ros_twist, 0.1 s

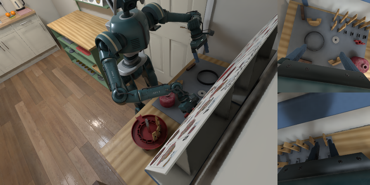R 652 -156 967, 79 -2 -62, -3 -100 0, 30. L 462 200 1064, 42 -1 -91, -3 -100 0, 110. Base. Camera 758 -596 1701, -52 38 -76, 73 67 -16

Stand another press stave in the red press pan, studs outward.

right_twist: {linear: {x: 0.085, y: -0.005, z: -0.066}, angular: {x: 0.00, y: 0.00, z: 0.00}}
right_gripper: {position: 0.030}
left_twist: {linear: {x: 0.000, y: 0.000, z: 0.000}, angular: {x: 0.00, y: 0.00, z: 0.00}}
left_gripper: {position: 0.110}
cmd_vel: {linear: {x: 0.000, y: 0.000}, angular: {z: 0.00}}
